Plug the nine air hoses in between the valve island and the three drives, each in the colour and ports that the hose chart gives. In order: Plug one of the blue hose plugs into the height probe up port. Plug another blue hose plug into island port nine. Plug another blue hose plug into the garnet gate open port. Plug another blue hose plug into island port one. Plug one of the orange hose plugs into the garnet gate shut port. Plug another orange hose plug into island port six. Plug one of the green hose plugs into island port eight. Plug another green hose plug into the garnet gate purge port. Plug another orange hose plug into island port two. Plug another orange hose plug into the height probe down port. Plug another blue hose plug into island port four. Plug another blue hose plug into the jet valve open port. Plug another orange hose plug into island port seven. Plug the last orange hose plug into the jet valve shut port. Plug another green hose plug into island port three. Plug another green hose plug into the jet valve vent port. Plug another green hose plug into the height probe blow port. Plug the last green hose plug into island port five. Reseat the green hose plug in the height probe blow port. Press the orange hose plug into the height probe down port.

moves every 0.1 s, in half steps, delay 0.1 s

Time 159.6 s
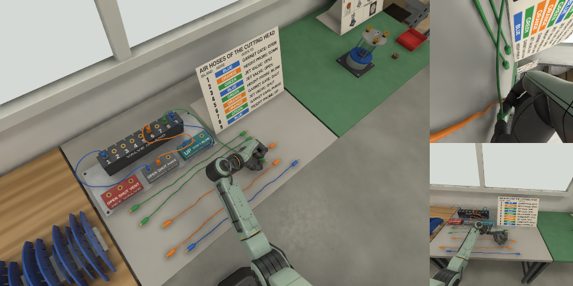C561 R569733361582556490517492598001t522541628i525569631m508553577r487550569e559706259

R499476502m500500501r500501500
Rm500500502r500500501
hold
hold
R496480499499498502500t500504498
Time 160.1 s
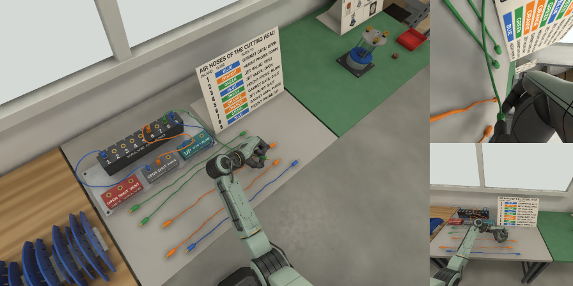C561 R569728361582556490517492598002t522540629i524569630m508554578r487551569e558705260

R487458498497496505500
R462450499493490514500m500500499
R437456496490486522500t501505498i501495498r500501499
R428462495488484525500t501506498i501494498m500500498
R429466498487482527500t501507497i501493497
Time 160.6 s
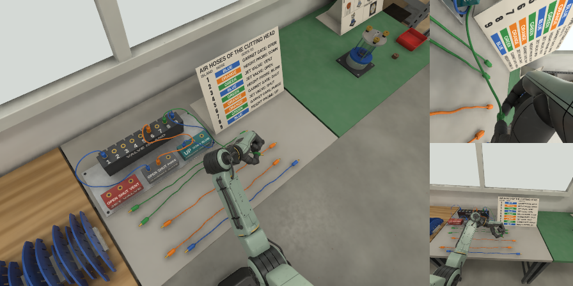C561 R559718361575565494508500600001t522541628i524569630m508554577r487551569e556704262

R435472500485482529500t501508497
R440474500485482529500t501509496i501492496
R441476499487482530500r499500499
R442476497487482530500i502492496
R443478498485482529500
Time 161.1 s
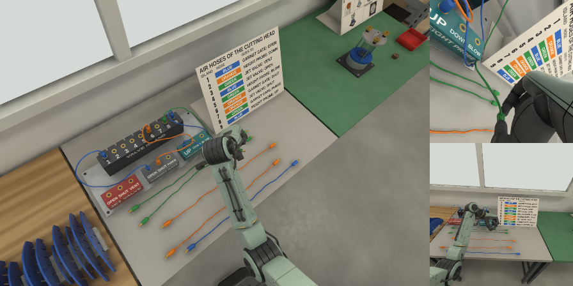C561 R540711360556582496488512599001t522541629i524569631m508554576r486552568e552699267

R447480500484482530500
R448482501484482530500
R447480503487482530500
R447482503487482530500
R448482501486482532500
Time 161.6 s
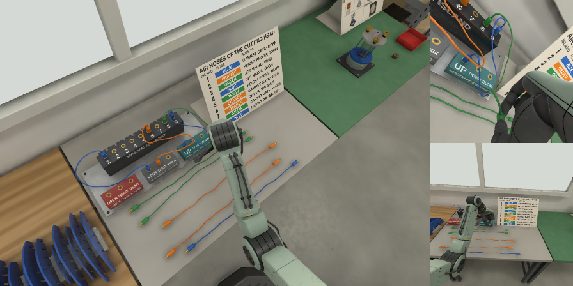C561 R523706360534594493466519592001t522541628i525569631m508554576r486552567e551694274

R450484500484482530500
R448486501484482530500
R448488501486484532500
R447488500487482530500
R445488499485482529500
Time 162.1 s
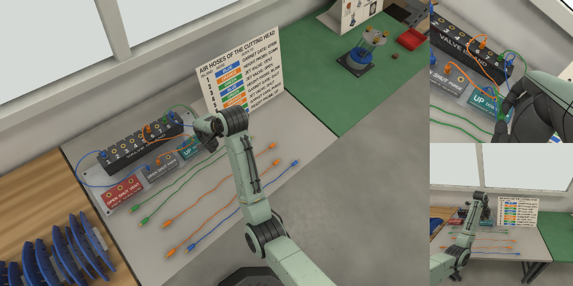C561 R506701359507598482443518580001t522541628i525569631m508554576r486552567e552687283

R442488500484482530500
R440492500486482532500
R438496499486484532500
R437504501486484532500
R436516502487482530500
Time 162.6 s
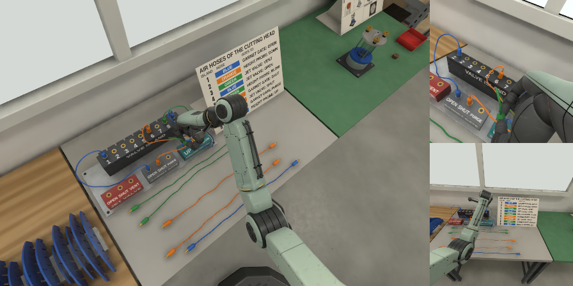C561 R489699358487594470428512568001t522541628i525569631m508554576r486552567e552682287

R437534501485482529500
R441550501485484529500
R458560501489486527500
R477564502490490522500
R492558502493496514500
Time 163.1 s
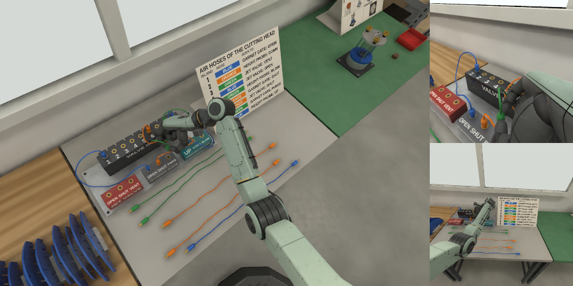C561 R474710357472585455415500553001t522541628i525569631m508554576r486552567e551676292

R499546502498500506500
R502528501
hold
Rt501507498i500493497m500501499
R500502500500500500500t501504499i500496498
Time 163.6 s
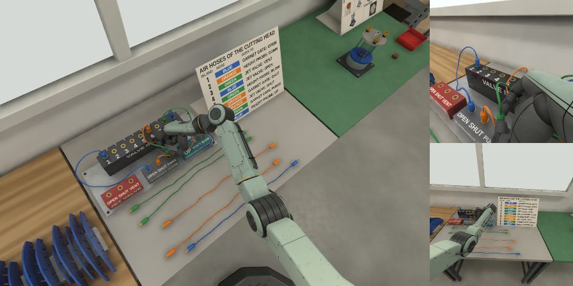C561 R473718358468582453415497552001t522541628i525569631m508554576r486552567e551674293

Rm500501500
Rt501505498i501495498m500500501r500500501
Rt501506497i501494497
R499506497499500502500t501507497
R499514494498500503500i501493497
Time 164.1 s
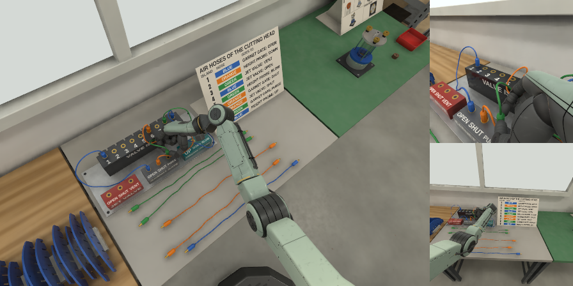C561 R473718358468582453415497552002t522541629i524569631m508554576r486552568e551674293

R501516496r500500499
R500514500
R500512500
R499510497
R499512497
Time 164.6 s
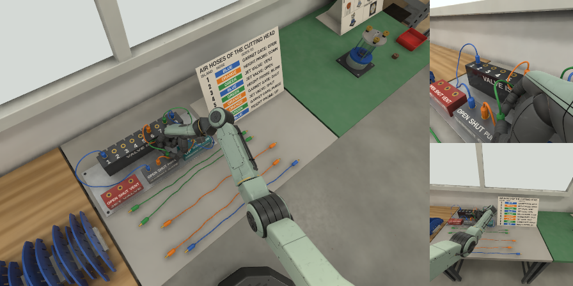C561 R473722357467581452415496552002t522541629i524568631m508554576r486552567e551675293

R499512497t501509497i501492496m500500499
R499510497t502510496i502491495
Rt502511495i502490494
Rt502513495i502488494
Rt502514494i503487493
